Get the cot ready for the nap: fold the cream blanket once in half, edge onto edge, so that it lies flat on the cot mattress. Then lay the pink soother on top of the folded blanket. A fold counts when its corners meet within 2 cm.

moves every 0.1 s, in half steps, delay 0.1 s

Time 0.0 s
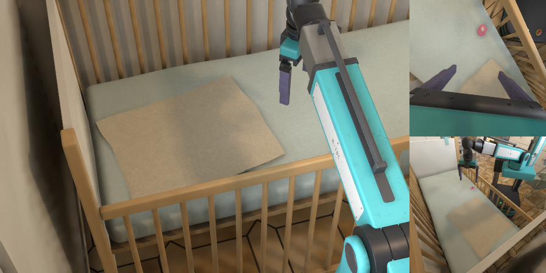C548 R544786550500600500448500414128e549722526

hold
R490500501500504500500
R477500501500512500500
R461500502500520500500
R447500505500528500500
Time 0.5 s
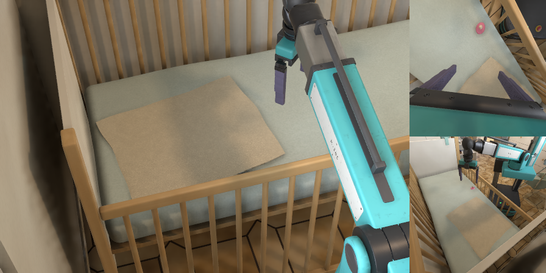C548 R541786550500600500443500418128e547722526

R439502505500532500500
R437502506500534500500
R437500506501534502500
R439500505501534502500
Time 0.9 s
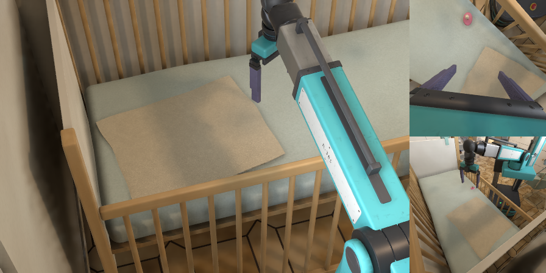C548 R528786551501600500426500433128e536722528

R442500504500532500500
R444502503500528500500
R453502503501524502500
R463500502501520502500
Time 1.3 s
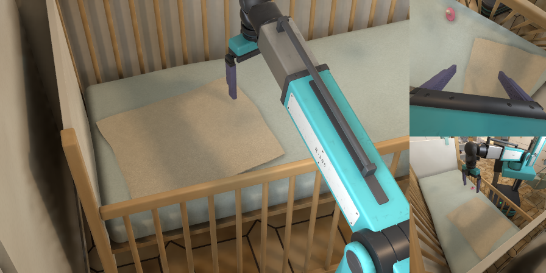C548 R516786552501600500412501452128e525722529

R475500502501512502500
hold
hold
R500500500498500501500
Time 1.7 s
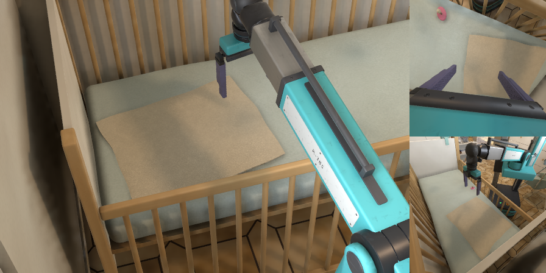C548 R512786552500600501409500458128e521722530

hold
R500500500500500500496
R487504498
R464510493500500500490
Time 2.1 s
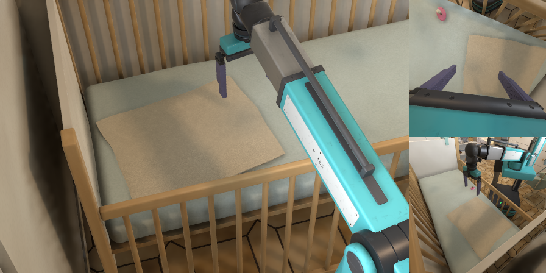C548 R511787552500600500409500459128e521722530

R435520488
R413526484500500500493
R400530482
R397530481500502500493
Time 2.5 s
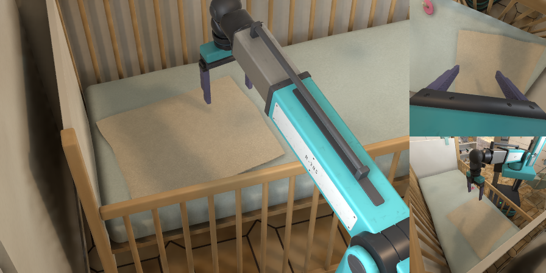C548 R496791550500600500409500458111e510725528

R397530481
R395530482500500500493
R397532481501500502500
R396532479501502502493
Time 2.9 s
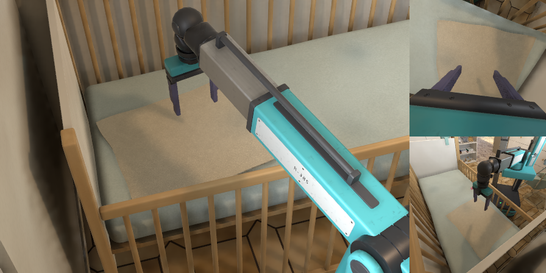C548 R474798546501600500409501459097e490730526

R396530479
R395530482501500502493
R397530481
R399532480498500501497
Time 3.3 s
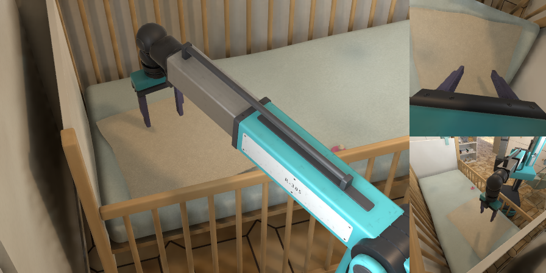C548 R452804542501600500408501460083e471736523

R405544480
R418562481
R437572483501500502500
R455574485
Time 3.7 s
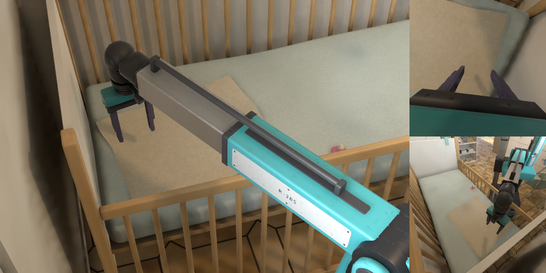C548 R434815538501600500408501460080e452744521

R474562490
R482546491
R490528495
hold
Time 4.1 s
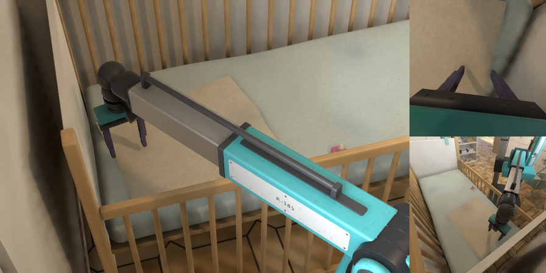C548 R428827535501600500408500460080e446756519

hold
R500500500
R500502500
R500506500
R500510500
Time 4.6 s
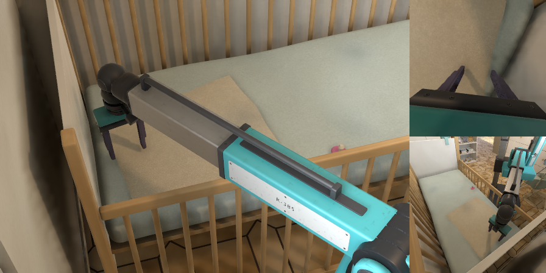C548 R428828535500600500408500460080e446757519

R500512500
R500510500
R500510500
R500512500
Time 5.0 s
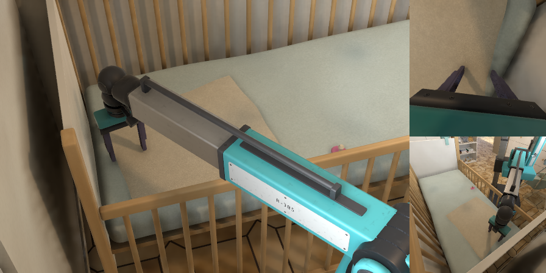C548 R428830535500600500408500460080e446759519

R500512500
R500510500
R500510500
R500512500
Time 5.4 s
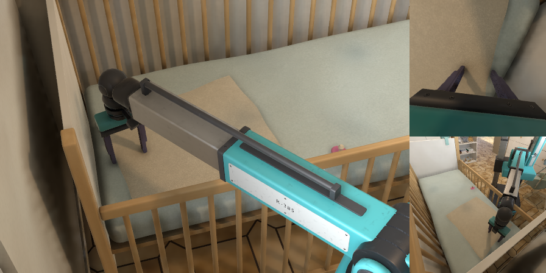C548 R428833535500600500408500460080e446761519

R500500500
hold
hold
hold
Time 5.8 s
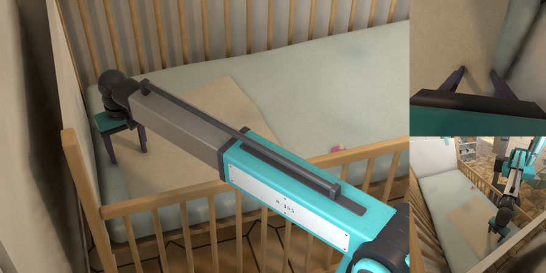C548 R428833535501600500408501460080e446762519

hold
hold
R500504500
hold
R500504500
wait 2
R500504500500500500490
R500504500500500500490
R500504500501500502490
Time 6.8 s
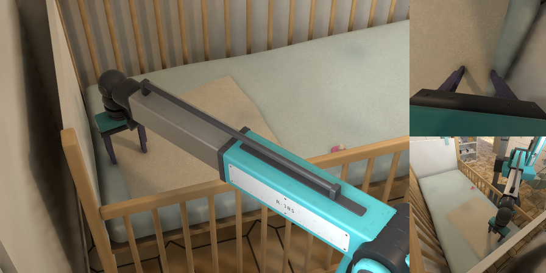C548 R428833535501600500408501460080e446762519

hold
R498504501498500501490
R498504501498500501490
R498504501501500502490
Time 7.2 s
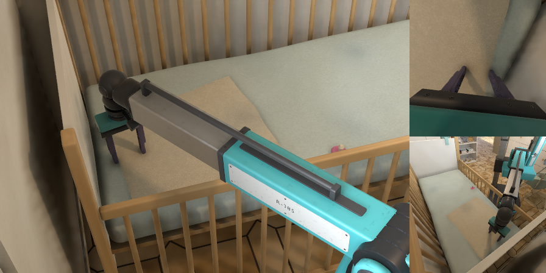C548 R428833535501600500408501460070e446762519

R498504501501500502490
R497504499498500501490
R497504499498500501490
R497504499501500502490
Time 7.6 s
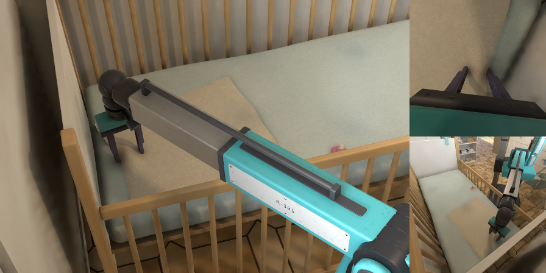C548 R428833536501600500408501460060e446762519

R499504498501500502490
R500504500499500503490
R498504501498500501490
hold
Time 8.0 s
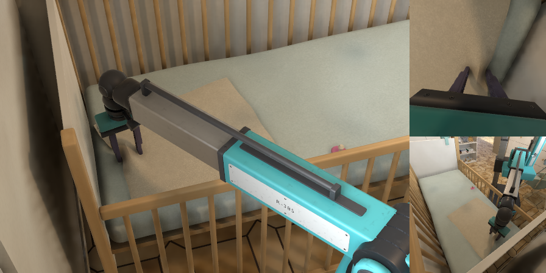C548 R428833536500600500408500460050e446762519

hold
R499504498501500502490
R499504498501500502490
R497504499500500500490
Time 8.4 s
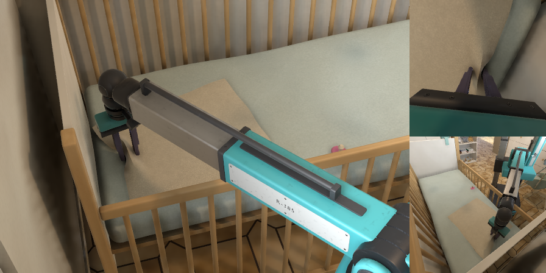C548 R428833536501600500408501460031e446762519

R497504499498500501490
R497504499498500501490
R499504498501500502490
R497504499501500502494
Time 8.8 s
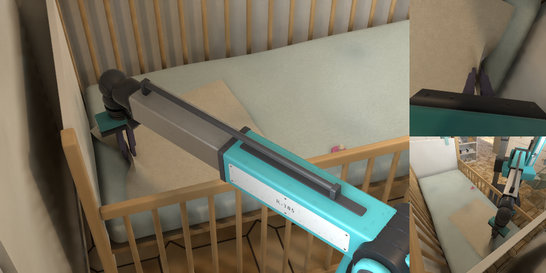C548 R428833536501600500408501460011e446762519

R497504499500500500494
hold
hold
hold
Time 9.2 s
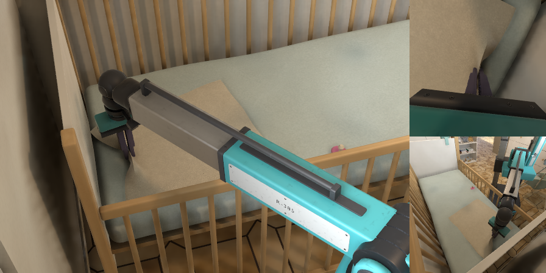C548 R428833535501600500408501460006e446762519

R498504501499500503490
hold
R497504499500500500500
hold
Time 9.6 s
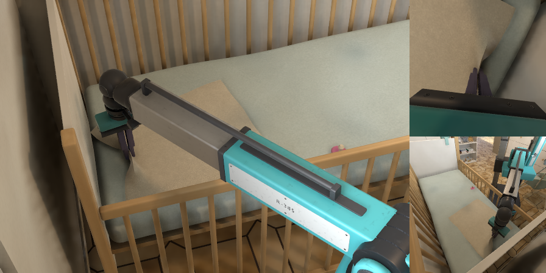C548 R428833536500600500408500460005e446762519

hold
hold
R500496500497500509500
R503490501493500517500
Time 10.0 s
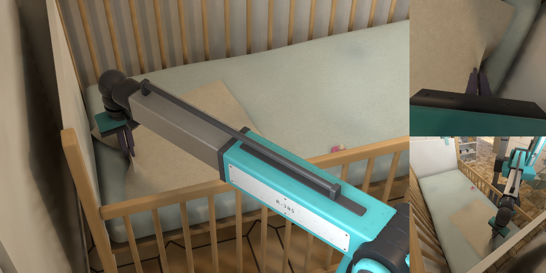C548 R428833535501600500408501460005e446762519

R508480504489500525500
R512472505487500530500
R520470508486500534500
R526470510486500534500
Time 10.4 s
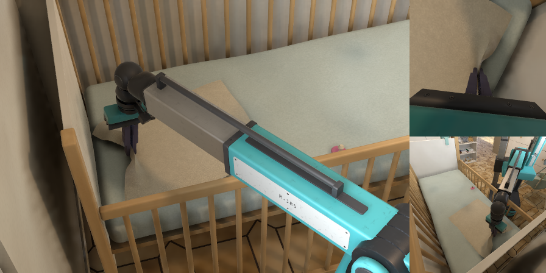C548 R429830536485599493409484461005e457759523

R532472515484500535500
R537474517483500533500
R545478521485500532500
R549478522486500534500
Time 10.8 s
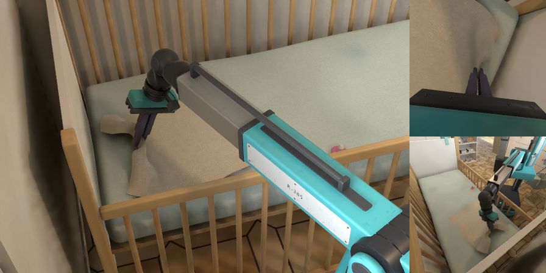C548 R436824539461591483417458464005e478759531

R556478524486500534500
R564480528487500532500
R571484530487500525500
R576486532492498520500
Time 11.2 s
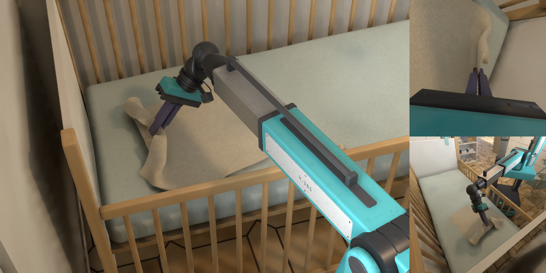C548 R448819544441577475429436469005e501763539

R578490533495498510500
R579494535
R579500537
R581502537500500500500
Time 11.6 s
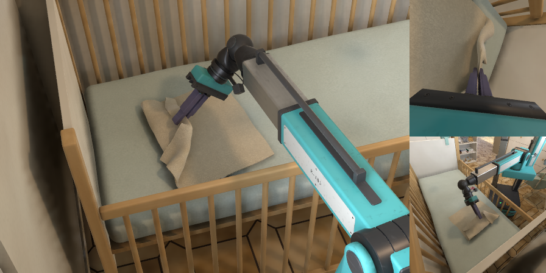C548 R464817551435570472436429472005e519765548

R581508535
R578514533
R578520533
R574528533
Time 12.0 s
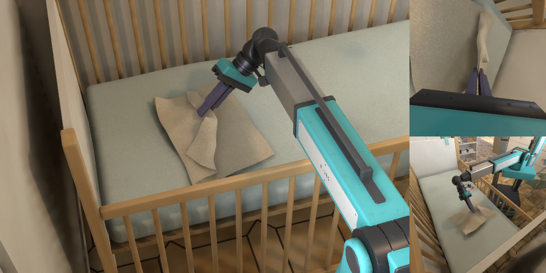C548 R481818558435570472436429472005e533767554

R562536528
R547538521
R532534513
R517530507
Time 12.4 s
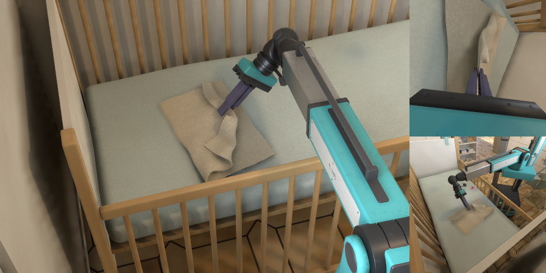C548 R495825564435570472436429472005e545773560

R506518504
hold
hold
hold
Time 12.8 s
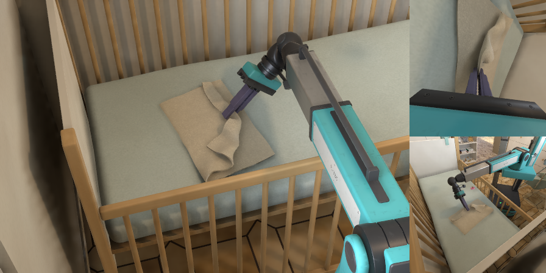C548 R497829565435571472435429472005e547776561

R502484499504500492537
R504468501508502485540
R504466501511502475540
R506474500512500471540
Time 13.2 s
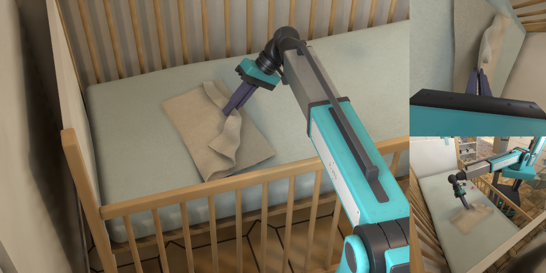C548 R498825565440576475430435470005e545771559

R504476499515496468540
R499478496516490472529
R492482488516480478500
R486486482514472485513
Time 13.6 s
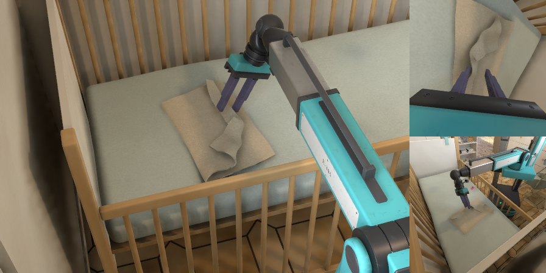C548 R498820565459589482420455460045e534758554

R480488477513468487500
R481488479513468489495
R481488479513468489500
R480488477513468489500
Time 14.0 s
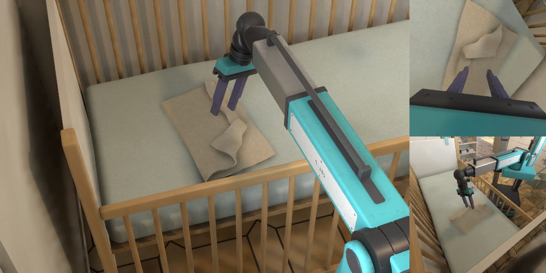C548 R494818560472594483428468438055e523752549

R480492477513466489500
R477496474513466489495
R474502473513468489500
R474506471513468489497
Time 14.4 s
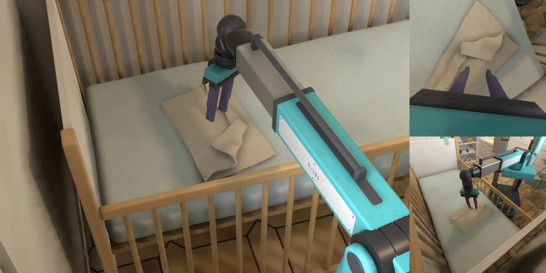C548 R489816555483598487444480420050e513748542

R473508469513468487500
R473508469513468487500
R474506471511470490500
R477504474510472492497
